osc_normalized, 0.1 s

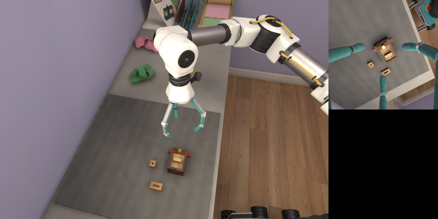R 556 -238 192, -5 13 -99, -36 92 14, 89, tips 0 -51 199, 44 26 199, -44 25 199. Camera 548 173 846, 9 -59 -80, -99 -10 -3

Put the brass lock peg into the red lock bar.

done
